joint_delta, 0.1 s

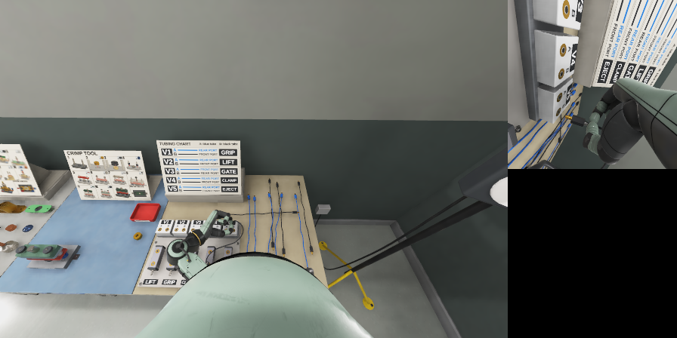R joints -52 -5 103 -72 -96 9, 446 93 130, 15 -90 -41, 99 16 1, 0, tips 23 46 129, 25 62 132, 8 54 76, -13 52 67. Torso joints 705. Base. Head 0 49. Camera 108 0 903, 66 0 -75, 0 -100 0

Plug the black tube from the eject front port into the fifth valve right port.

R503500499501503502501t501511494i503488492m500500500r500500500 B500500500
